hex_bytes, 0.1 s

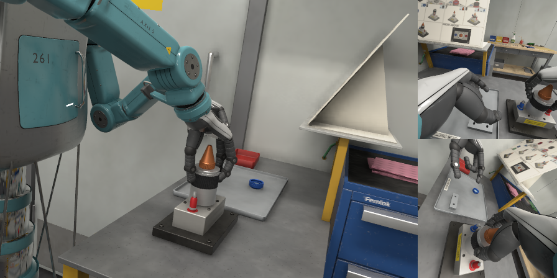R 26 231 667, 0 100 0, 82 0 58, 43, tips 16 16 124, 24 75 125, 5 75 125. L 26 196 837, 8 69 -72, -99 0 -11, 35, tips 15 -12 124, 15 -81 125, 6 -43 74. Base. Camera 347, 3 23 97, 99 -14 0

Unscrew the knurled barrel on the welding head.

7FD8047FF7FD7FE697B40800800800800800800800800800800800800800800800A25800800800800800800800800800800800800
